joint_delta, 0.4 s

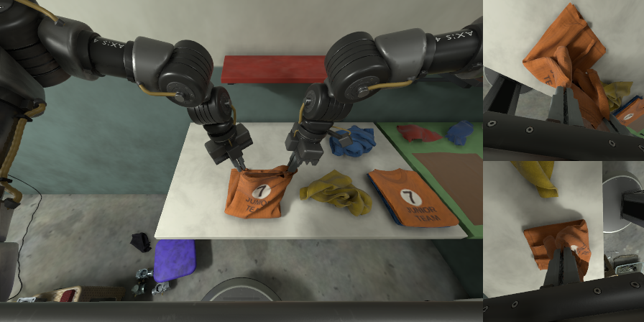R joints 118 27 -110 121 -65 17 94, 452 -150 998, 0 12 -99, -100 -1 0, 3. L joints 113 13 -105 112 -55 14 40, 455 3 996, 0 -30 -95, 45 -85 27, 3. Torso joints 698. Base. Head 0 49. Camera 128 0 1392, 66 0 -75, 0 -100 0

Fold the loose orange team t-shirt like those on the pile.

R496498497490500500491497 L495499496490501499490497 B500500500
